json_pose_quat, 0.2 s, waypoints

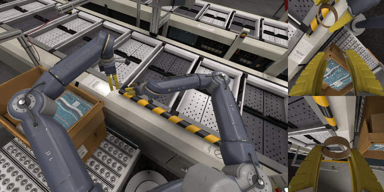R 652 13 342, 67 28 -69, -38 93 1, 77. L 629 138 442, -9 -2 -100, -99 -6 9, 57. Camera 124 141 1004, 55 -22 -81, -28 -96 7
{"right": {"position": [0.652, 0.013, 0.342], "rotation": [0.384, -0.176, 0.903, 0.078], "gripper": 0.077}, "left": {"position": [0.629, 0.138, 0.442], "rotation": [0.038, 0.727, -0.685, -0.023], "gripper": 0.057}}

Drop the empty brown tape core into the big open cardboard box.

{"right": {"position": [0.632, 0.061, 0.355], "rotation": [0.403, -0.223, 0.882, 0.103], "gripper": 0.069}, "left": {"position": [0.646, 0.126, 0.437], "rotation": [0.040, 0.779, -0.625, -0.025], "gripper": 0.053}}
